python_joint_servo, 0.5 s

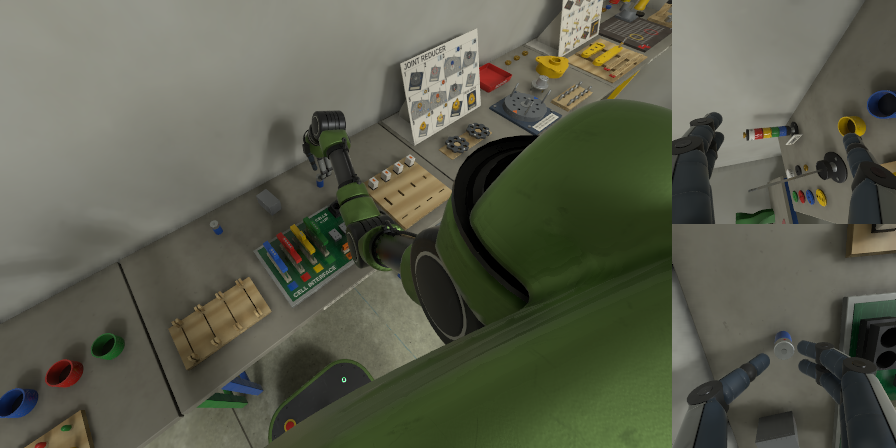R joints 20 30 75 13 -70 159, 670 -410 74, -4 0 -100, -100 -1 4, 30, tips 0 -24 145, 12 23 147, -12 23 147. L joints 37 6 131 0 -109 0, 498 532 266, 75 56 -37, -29 -22 -93, 126, tips 0 75 145, 12 -74 147, -12 -74 147. Torso joints 655. Base. Head -37 57. Camera 89 -42 807, 43 -33 -84, -60 -80 0
right.servo_j([0.347, 0.519, 1.313, 0.231, -1.214, 2.774])
right.gripper.move(0.030)
right.move_thumb(0.000, -0.024, 0.145)
right.move_index(0.012, 0.023, 0.147)
right.move_middle(-0.012, 0.023, 0.147)
left.servo_j([0.646, 0.107, 2.293, 0.007, -1.901, -0.001])
left.gripper.move(0.126)
left.move_thumb(0.000, 0.075, 0.145)
left.move_index(0.012, -0.074, 0.147)
left.move_middle(-0.012, -0.074, 0.147)
torso.move(0.655)
base.move(0.000, 0.000, 0.000)
head.move(-0.648, 0.999)

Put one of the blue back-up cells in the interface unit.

right.servo_j([0.343, 0.511, 1.244, 0.226, -1.141, 2.765])
right.gripper.move(0.041)
right.move_thumb(0.000, -0.030, 0.145)
right.move_index(0.012, 0.029, 0.147)
right.move_middle(-0.012, 0.029, 0.147)
left.servo_j([0.646, 0.106, 2.293, 0.007, -1.901, -0.001])
head.move(-0.645, 1.000)
